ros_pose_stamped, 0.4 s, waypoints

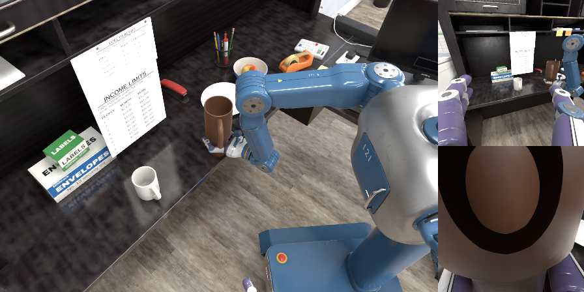R 532 -381 60, 84 -55 -2, -55 -84 0, 16, tips 0 -24 143, 12 10 143, -12 9 143. L 543 252 318, 51 -86 -6, -86 -50 -10, 126, tips 0 75 145, 12 -74 147, -12 -74 147. Camera 556 385 1000, -5 -60 -80, -100 7 1
right_pose: {position: {x: 0.5317, y: -0.3813, z: 0.0595}, orientation: {x: 0.685, y: -0.202, z: 0.670, w: 0.200}}
right_gripper: {position: 0.0162}
right_thumb: {thumb_x: 0.0000, thumb_y: -0.0236, thumb_z: 0.1428}
right_index: {index_x: 0.0115, index_y: 0.0102, index_z: 0.1427}
right_middle: {middle_x: -0.0115, middle_y: 0.0093, middle_z: 0.1426}
left_pose: {position: {x: 0.5434, y: 0.2521, z: 0.3179}, orientation: {x: 0.614, y: -0.393, z: 0.611, w: 0.308}}
left_gripper: {position: 0.1261}
left_thumb: {thumb_x: 0.0000, thumb_y: 0.0751, thumb_z: 0.1455}
left_index: {index_x: 0.0115, index_y: -0.0741, index_z: 0.1465}
left_middle: {middle_x: -0.0115, middle_y: -0.0741, middle_z: 0.1465}

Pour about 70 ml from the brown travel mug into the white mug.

right_pose: {position: {x: 0.5371, y: -0.3777, z: 0.0647}, orientation: {x: 0.685, y: -0.202, z: 0.670, w: 0.200}}
right_gripper: {position: 0.0010}
right_thumb: {thumb_x: 0.0000, thumb_y: -0.0015, thumb_z: 0.1343}
right_index: {index_x: 0.0115, index_y: -0.0020, index_z: 0.1384}
right_middle: {middle_x: -0.0115, middle_y: -0.0049, middle_z: 0.1379}
left_pose: {position: {x: 0.5435, y: 0.2527, z: 0.3174}, orientation: {x: 0.614, y: -0.393, z: 0.610, w: 0.309}}
